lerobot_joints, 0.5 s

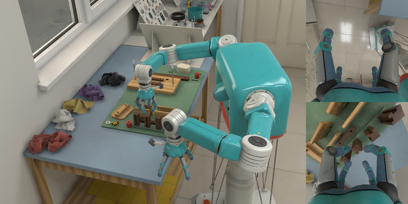R joints 74 33 -57 89 78 -101 -2, 484 -108 134, 0 0 -100, 37 93 0, 45, tips 0 -29 123, 30 0 123, 0 29 123, -29 0 123. L joints 66 92 -53 117 -77 92 -18, 384 397 219, 0 0 -100, 51 -86 0, 126, tips 0 73 123, 73 0 123, 0 -73 123, -73 0 123. Torso joints 408. Base. Camera 460 1419 1224, -1 -82 -57, -100 5 -6
{"right_j1.pos": 74.2, "right_j2.pos": 33.1, "right_j3.pos": -57.2, "right_j4.pos": 89.3, "right_j5.pos": 78.1, "right_j6.pos": -100.6, "right_j7.pos": -1.7, "right_grip.pos": 36, "right_thumb_x.pos": 0.0, "right_thumb_y.pos": -29.5, "right_thumb_z.pos": 123.0, "right_index_x.pos": 29.5, "right_index_y.pos": 0.0, "right_index_z.pos": 122.7, "right_middle_x.pos": 0.0, "right_middle_y.pos": 29.0, "right_middle_z.pos": 123.0, "right_ring_x.pos": -29.4, "right_ring_y.pos": 0.0, "right_ring_z.pos": 123.0, "left_j1.pos": 66.2, "left_j2.pos": 92.2, "left_j3.pos": -53.0, "left_j4.pos": 116.8, "left_j5.pos": -77.3, "left_j6.pos": 92.2, "left_j7.pos": -17.6, "left_grip.pos": 100, "left_thumb_x.pos": 0.0, "left_thumb_y.pos": 72.7, "left_thumb_z.pos": 123.1, "left_index_x.pos": 72.8, "left_index_y.pos": 0.0, "left_index_z.pos": 123.1, "left_middle_x.pos": 0.0, "left_middle_y.pos": -72.8, "left_middle_z.pos": 123.1, "left_ring_x.pos": -72.8, "left_ring_y.pos": 0.0, "left_ring_z.pos": 123.1, "t1.pos": 408.1, "forward.pos": 0.0, "left.pos": 0.0, "turn_left.pos": 0.0}

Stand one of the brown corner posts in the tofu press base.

{"right_j1.pos": 72.5, "right_j2.pos": 32.8, "right_j3.pos": -58.2, "right_j4.pos": 89.0, "right_j5.pos": 76.4, "right_j6.pos": -98.8, "right_j7.pos": -2.3, "right_grip.pos": 36, "right_thumb_x.pos": 0.0, "right_thumb_y.pos": -29.7, "right_thumb_z.pos": 123.0, "right_index_x.pos": 29.8, "right_index_y.pos": 0.0, "right_index_z.pos": 122.8, "right_middle_x.pos": 0.0, "right_middle_y.pos": 29.3, "right_middle_z.pos": 123.0, "right_ring_x.pos": -29.5, "right_ring_y.pos": 0.0, "right_ring_z.pos": 123.4, "left_j1.pos": 66.3, "left_j2.pos": 92.2, "left_j3.pos": -53.0, "left_j4.pos": 116.7, "left_j5.pos": -77.2, "left_j6.pos": 92.2, "left_j7.pos": -17.6, "left_grip.pos": 100, "left_thumb_x.pos": 0.0, "left_thumb_y.pos": 72.7, "left_thumb_z.pos": 123.1, "left_index_x.pos": 72.8, "left_index_y.pos": 0.0, "left_index_z.pos": 123.1, "left_middle_x.pos": 0.0, "left_middle_y.pos": -72.8, "left_middle_z.pos": 123.1, "left_ring_x.pos": -72.8, "left_ring_y.pos": 0.0, "left_ring_z.pos": 123.1, "t1.pos": 408.1, "forward.pos": 0.0, "left.pos": 0.0, "turn_left.pos": 0.0}
